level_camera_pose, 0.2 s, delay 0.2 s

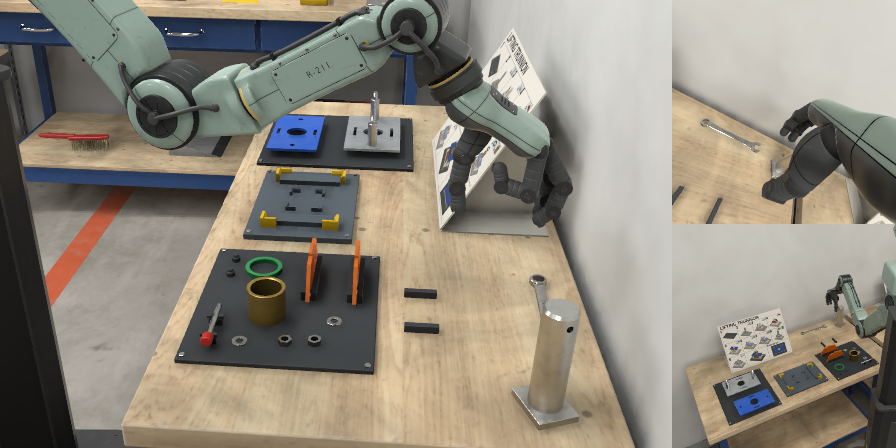R 214 435 865, -1 100 0, 98 1 -22, 83, tips 20 3 149, 30 104 150, 8 104 150, -13 48 80. Base. Camera 1512, 1 47 88, 100 -1 0
R553609466499600500598501478083t500500500i500500500m500500500r500500500 B500500500

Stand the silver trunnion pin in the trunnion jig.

R560616446500600500600500498073t500508500i500498500m500497500
